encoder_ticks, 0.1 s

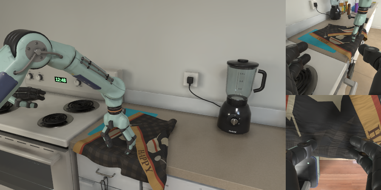R joints -3 38 -29 86 -16 54 59, 646 -433 23, 10 -3 -99, -4 -100 2, 70, tips 0 -47 176, 15 46 178, -15 46 178. L joints 49 57 77 127 44 -16 -20, 599 -31 202, 51 -82 -27, -85 -52 0, 110, tips 0 67 177, 15 -65 178, -15 -65 178. Torso joints 486. Camera -138 -862 569, 88 35 -32, 38 -93 1
2018,2484,1724,3029,1866,2665,2720,70,0,-47,176,15,46,178,-15,46,178,2603,2702,2919,3491,2550,1869,1823,110,0,67,177,15,-65,178,-15,-65,178,486

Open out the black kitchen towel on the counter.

2015,2485,1724,3032,1867,2664,2723,70,0,-47,177,15,45,178,-15,45,179,2603,2702,2919,3490,2550,1869,1823,110,0,67,177,15,-66,178,-15,-66,178,486
